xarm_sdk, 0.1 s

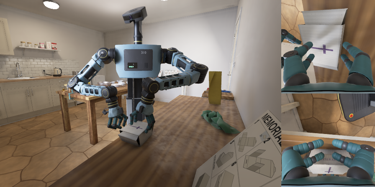R 347 -110 25, 14 26 -96, -89 46 -1, 17, tips 19 -17 109, 19 16 109, -19 17 110, -19 -17 110. L 403 6 75, -12 -20 -97, 53 82 -24, 74, tips 19 44 132, 19 -46 131, -19 -46 131, -19 44 131. Base. Camera 1010 -15 377, -98 3 -21, 3 100 0
right.set_servo_cartesian([346.7, -110.5, 24.6, -179.4, 17.0, -117.4])
right.set_gripper_position(127)
right.move_thumb(18.6, -16.6, 109.0)
right.move_index(18.6, 16.3, 109.2)
right.move_middle(-18.6, 17.1, 109.5)
right.move_ring(-18.6, -17.1, 109.7)
left.set_servo_cartesian([402.7, 5.5, 74.8, -166.2, 0.3, 147.3])
left.set_gripper_position(560)
left.move_thumb(18.6, 44.0, 131.6)
left.move_index(18.6, -45.8, 130.8)
left.move_middle(-18.6, -46.3, 131.1)
left.move_ring(-18.6, 44.1, 130.9)
base.move(0.0, 0.0, 0.0)

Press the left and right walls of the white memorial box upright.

right.set_servo_cartesian([391.7, -145.5, 31.8, -178.7, 11.5, -92.7])
right.set_gripper_position(129)
right.move_thumb(18.6, -16.5, 109.3)
right.move_index(18.6, 16.5, 109.4)
right.move_middle(-18.6, 17.3, 109.7)
right.move_ring(-18.6, -17.5, 109.0)
left.set_servo_cartesian([367.5, 27.7, 94.2, -170.1, 0.1, 147.3])
left.set_gripper_position(572)
left.move_thumb(18.6, 45.4, 131.4)
left.move_index(18.6, -46.0, 130.8)
left.move_middle(-18.6, -45.3, 131.1)
left.move_ring(-18.6, 45.7, 130.9)
